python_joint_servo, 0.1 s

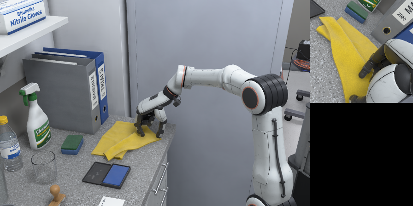R joints 91 10 100 21 60 -87, 167 -567 933, 0 1 -100, 78 -63 0, 27, tips 21 33 176, 22 100 178, 9 62 105, -14 57 94, -30 55 85. Torso joints 370. Camera 716 474 1717, -42 -77 -48, -88 48 0
arm.servo_j([1.589, 0.182, 1.744, 0.367, 1.055, -1.523])
arm.gripper.move(0.027)
arm.move_thumb(0.021, 0.033, 0.176)
arm.move_index(0.022, 0.100, 0.178)
arm.move_middle(0.009, 0.062, 0.105)
arm.move_ring(-0.014, 0.057, 0.094)
arm.move_little(-0.030, 0.055, 0.085)
torso.move(0.370)

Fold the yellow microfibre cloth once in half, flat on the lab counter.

arm.servo_j([1.588, 0.185, 1.749, 0.372, 1.046, -1.525])
arm.gripper.move(0.026)
arm.move_index(0.021, 0.100, 0.178)
arm.move_middle(0.008, 0.062, 0.105)
arm.move_ring(-0.014, 0.057, 0.093)
